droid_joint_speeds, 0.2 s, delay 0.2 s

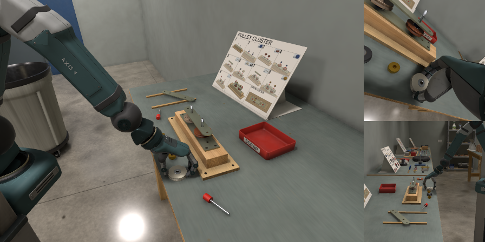R joints 76 19 132 -7 0, 188 -449 15, 0 0 -100, 24 -97 0, 50, tips 15 11 124, 21 77 126, 4 75 125. Torso joints 580. Base. Camera -323 -593 505, 84 20 -51, 19 -98 -7

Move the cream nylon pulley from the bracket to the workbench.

[0.00, 0.00, 0.00, 0.00, 0.00, 0.47, -0.001, -0.079, 0.005, 0.001, 0.055, 0.009, -0.001, 0.035, 0.005, 0.000, 0.000, 0.000, 0.00]
